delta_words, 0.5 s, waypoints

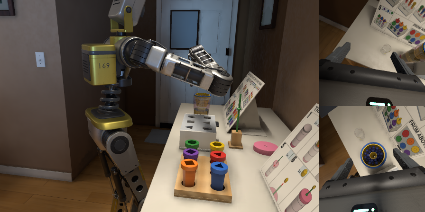R 229 249 1279, 26 84 47, 88 0 -47, 110. L 136 261 1566, 78 62 -1, 3 -6 -100, 110. Base. Camera 1274, 0 27 96, 100 -1 0

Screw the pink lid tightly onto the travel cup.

R left 19 up 65 near 94 tipnear 6 ccw 12 L right 54 down 73 near 114 tipnear 3 cw 17 tipright 16 B500500500
